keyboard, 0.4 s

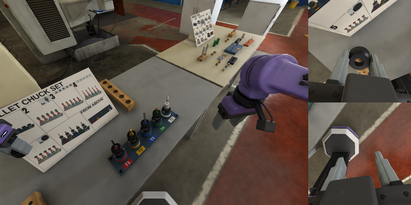R 247 369 228, 0 100 1, 98 0 19, 59. L -447 406 150, -1 100 0, 100 1 4, 40. Base. Head 0 49. Camera 1473, 0 75 66, 100 0 0

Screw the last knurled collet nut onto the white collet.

L> d60 r16 w59 x10
